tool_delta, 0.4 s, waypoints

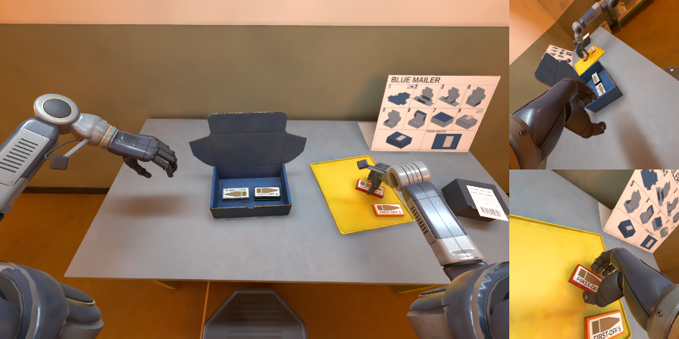R 426 622 401, 0 100 0, 45 0 90, 50, tips 15 15 124, 21 80 125, 4 79 125, -13 79 121, -27 79 109. L -268 453 331, 14 99 0, -99 14 -2, 51, tips 15 -14 124, 21 -80 125, 4 -81 125, -12 -81 122, -28 -83 109. Base. Head 0 53. Camera 656, 0 80 60, 100 0 0

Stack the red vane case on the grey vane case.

R500500512500500499477t500506500i500493500m500494500r500494500l500493500 L500500500500500500501t500500500i500500500m500500500r500500500l500500500 B500500500
